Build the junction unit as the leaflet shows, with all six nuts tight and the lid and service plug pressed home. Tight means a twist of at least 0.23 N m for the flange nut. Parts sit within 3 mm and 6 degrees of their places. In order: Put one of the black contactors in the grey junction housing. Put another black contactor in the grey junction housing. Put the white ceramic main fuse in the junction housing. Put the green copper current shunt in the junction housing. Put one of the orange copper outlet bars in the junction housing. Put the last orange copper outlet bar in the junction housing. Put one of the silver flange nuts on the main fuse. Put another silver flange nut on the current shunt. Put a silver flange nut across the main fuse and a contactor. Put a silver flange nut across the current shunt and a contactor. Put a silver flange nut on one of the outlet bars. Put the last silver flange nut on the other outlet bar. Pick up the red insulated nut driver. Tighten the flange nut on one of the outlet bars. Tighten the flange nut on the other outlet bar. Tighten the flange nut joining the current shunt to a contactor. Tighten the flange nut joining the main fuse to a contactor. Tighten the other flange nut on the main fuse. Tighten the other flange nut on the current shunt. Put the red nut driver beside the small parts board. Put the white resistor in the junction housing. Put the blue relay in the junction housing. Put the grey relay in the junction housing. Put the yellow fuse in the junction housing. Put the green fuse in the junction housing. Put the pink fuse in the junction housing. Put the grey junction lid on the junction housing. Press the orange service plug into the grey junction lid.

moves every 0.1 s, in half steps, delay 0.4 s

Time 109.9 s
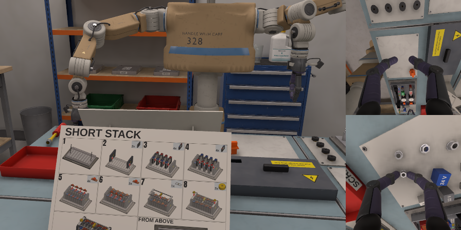C519 R407628553501600500551500586013t500485646i500514647e416524596 L613576538500600500486500401024t500520646i500480646e655489567

R519424503500496500500t500509496i500487494
R540412499500488500500i500488495
R580436494502476501500t500509497
R615470490503464500500i500488495
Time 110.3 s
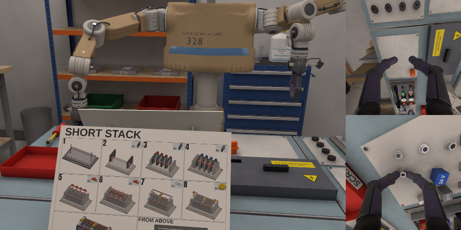C519 R406625553500600500551500586010t500485646i500512647e414521598 L613576538500600500486500401024t500520646i500480646e655489567

R632490488503458500500e537492453
R637496489501458498500e546494442
R640496489501456498500
R633498491500458500500
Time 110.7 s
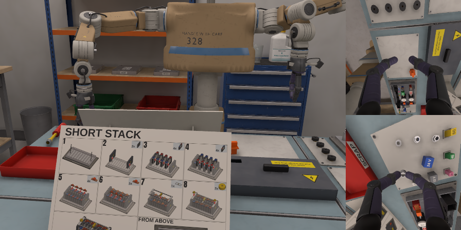C519 R419611552500600499539501592008t500487645i500511646e413514597 L613576539500600500486500401024t500520646i500480646e655489567

R637498489500456500500
R637498489501456498500
R637496489500458497500
R631498490498458499500
